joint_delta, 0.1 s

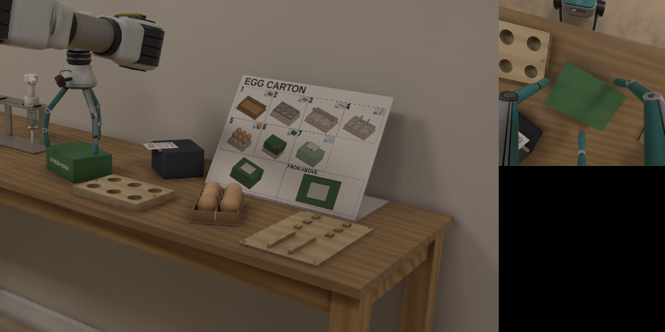R joints 79 9 -86 84 77 -90 7, 594 91 83, 0 0 -100, 37 93 0, 148, tips 0 -80 200, 69 40 200, -70 40 199. Torso joints 372. Base. Camera -795 -1149 553, 85 46 -27, 49 -87 5

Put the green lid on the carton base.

R482510490505485515497501t500500500i500500500m501500501 B500500500
